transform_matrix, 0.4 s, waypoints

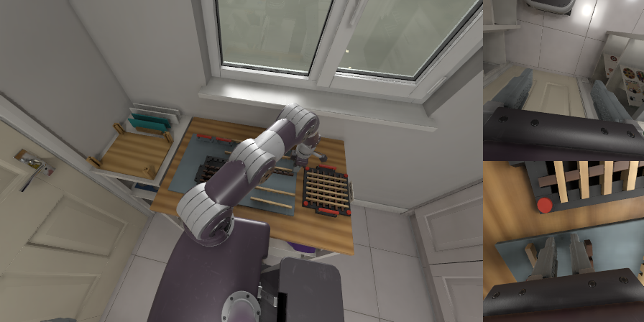R -233 -581 36, 0 0 -100, 3 100 0, 24. L 382 157 205, 0 0 -100, 0 100 0, 94. Base. Head -80 58. Camera -49 -71 845, 9 -52 -85, -98 -18 0
right matrix: -1.000 0.031 0.005 -0.233 0.031 1.000 0.004 -0.581 -0.004 0.004 -1.000 0.036; gripper: 0.024
left matrix: -1.000 0.000 0.000 0.382 0.000 1.000 0.001 0.157 0.000 0.001 -1.000 0.205; gripper: 0.094
base: 0.000 0.000 0.000
head: -1.394 1.010

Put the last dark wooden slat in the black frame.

right matrix: -1.000 0.031 0.001 -0.195 0.031 1.000 0.002 -0.580 -0.001 0.002 -1.000 0.035
left matrix: -1.000 0.000 -0.001 0.382 0.000 1.000 0.000 0.157 0.001 0.000 -1.000 0.205
